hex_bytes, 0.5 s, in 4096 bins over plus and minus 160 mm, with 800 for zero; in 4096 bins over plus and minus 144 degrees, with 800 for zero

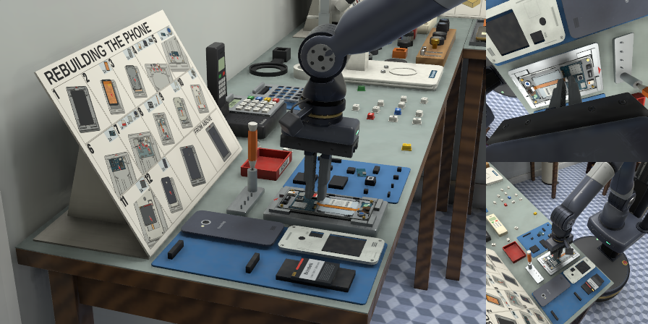R 106 499 1049, -4 100 1, -94 -4 34, 8. Base. Camera 537, -1 39 92, 100 2 0

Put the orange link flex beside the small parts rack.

7F87F6872800800800D5D800800800
